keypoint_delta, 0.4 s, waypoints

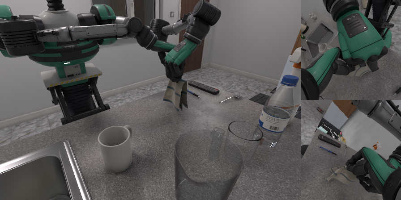R 87 218 631, 27 96 -9, 94 -25 24, 0, tips 14 39 125, 24 50 126, 6 51 125, -10 43 56, -22 42 51. L 92 222 562, 15 98 15, 95 -19 26, 0, tips 15 -38 125, 24 -48 125, 6 -50 125, -10 -43 56, -22 -42 51. Camera 1282, -1 49 87, 100 2 0

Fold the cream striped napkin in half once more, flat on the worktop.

R489510496512497503511495503t502514496i498494498m500494497r500500500l501500501 L488511497512495502513498503t501485495i498505497m500504497r500500500l501501501
